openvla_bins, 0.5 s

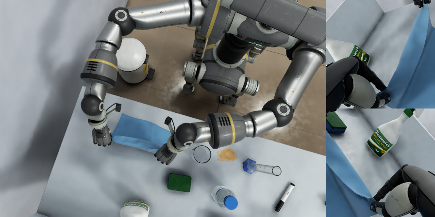R -208 118 937, 0 21 98, 12 97 -21, 0, tips 13 31 104, 14 43 105, 5 38 55, -9 35 49, -18 35 45. L -2 170 937, 0 16 99, 71 -69 12, 0, tips 12 -31 104, 14 -44 105, 6 -37 55, -9 -35 49, -18 -34 45. Camera 1059, 0 -17 -99

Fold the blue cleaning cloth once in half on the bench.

145 80 168 128 128 128 0 128 128 128 128 128 128 128 128 128 128 128 128 128 128 128 139 99 166 128 128 128 0 128 128 128 128 128 128 128 128 128 128 128 128 128 128 128
